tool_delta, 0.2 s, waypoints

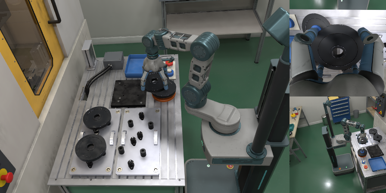R -35 988 1123, 0 100 -1, -74 0 -67, 154, tips 0 -85 158, 86 0 158, 0 88 158, -87 0 159. Base. Camera 1203, -6 70 71, 100 9 0

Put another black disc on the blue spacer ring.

R475444497501499499485t500538503i442502499m498441500r555503502 B500500500
